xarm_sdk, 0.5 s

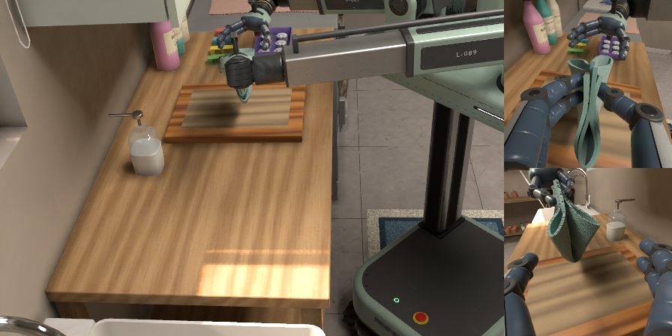R 341 -554 177, 86 49 -14, 50 -87 0, 118, tips 0 -69 146, 12 67 147, -12 67 147. L 454 -423 219, -52 -76 -39, -82 57 0, 10, tips 0 17 146, 12 -10 147, -12 -11 147. Camera 1302 800 1051, -45 -64 -62, -77 63 -9
right.set_servo_cartesian([341.2, -554.2, 176.5, 179.4, -81.8, 30.4])
right.set_gripper_position(799)
right.move_thumb(0.0, -68.8, 145.7)
right.move_index(11.5, 66.8, 146.7)
right.move_middle(-11.5, 66.8, 146.7)
left.set_servo_cartesian([454.3, -423.1, 219.0, -179.5, -66.9, -125.2])
left.set_gripper_position(66)
left.move_thumb(0.0, 16.6, 146.1)
left.move_index(11.5, -9.7, 147.4)
left.move_middle(-11.5, -10.8, 146.8)

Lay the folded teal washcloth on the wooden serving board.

right.set_servo_cartesian([323.4, -529.6, 174.1, 180.4, -81.8, 32.9])
right.set_gripper_position(796)
right.move_thumb(0.0, -68.8, 145.8)
right.move_index(11.5, 66.5, 146.8)
right.move_middle(-11.5, 66.6, 147.3)
left.set_servo_cartesian([434.6, -418.3, 219.4, -179.8, -67.0, -134.7])
left.set_gripper_position(3)
left.move_thumb(0.0, 7.6, 142.7)
left.move_index(11.5, -2.5, 144.6)
left.move_middle(-11.5, -4.0, 144.3)
